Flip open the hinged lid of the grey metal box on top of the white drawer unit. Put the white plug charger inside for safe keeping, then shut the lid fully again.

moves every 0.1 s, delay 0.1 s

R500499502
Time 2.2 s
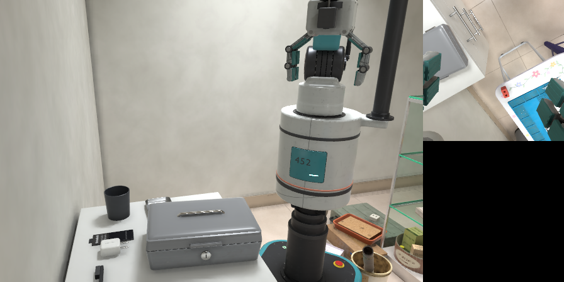C517 R558521419500600500587500450120e595417526

R497501501500499500500
R492505500501498500500
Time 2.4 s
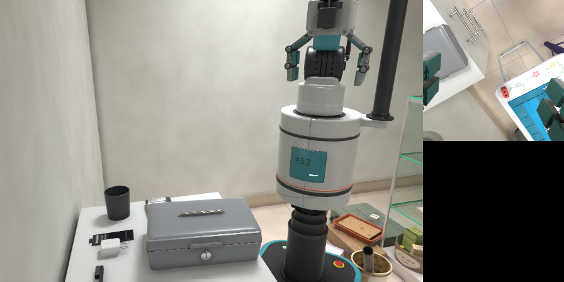C517 R558522419500600500587500450120e595417526

R484512498502496500500
R475519497504494500500
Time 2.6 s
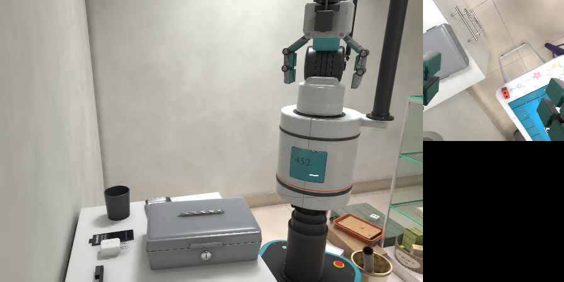C517 R556524419500600501588501452120e594418525

R466525496506491501500
R460530495508488501500
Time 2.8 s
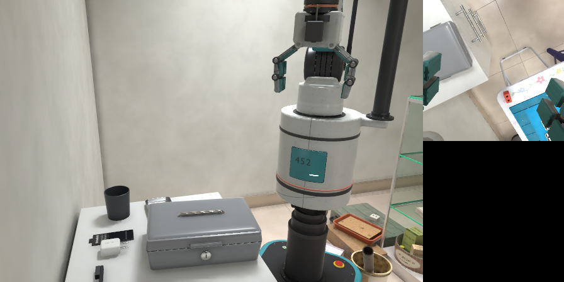C517 R550529418500600505590502457120e591419520

R458534493509486500500
R458535491509485500500
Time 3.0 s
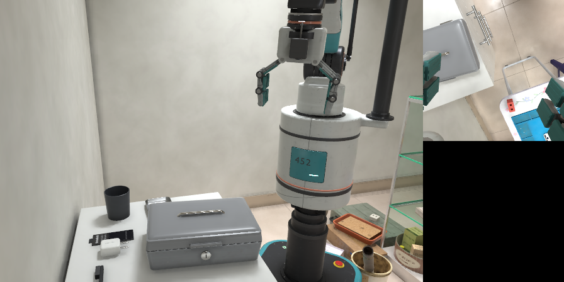C517 R541536417499599511594505467120e586422511

R460536490510485499500
R461537490510485499500
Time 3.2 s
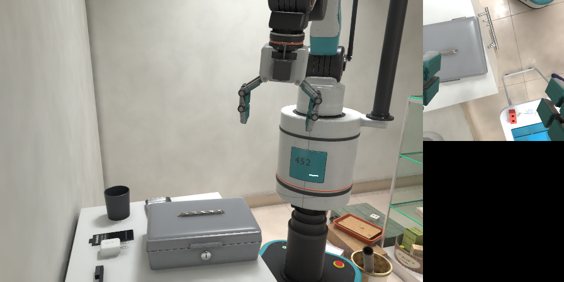C517 R532544414498598518597506479120e580427501

R461537488510486499500
R462537488510486498500
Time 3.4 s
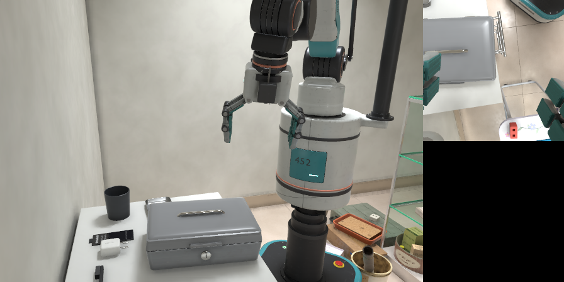C517 R523553412497597525599506490120e574434491

R462537488509486498500
R461537489508488498500
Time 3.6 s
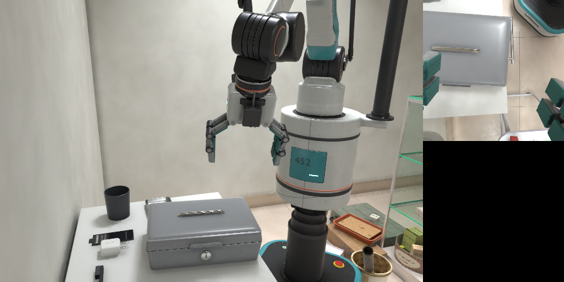C517 R515562409496595532600504501120e568442482

R464533490507491498500
R468528492505494498500
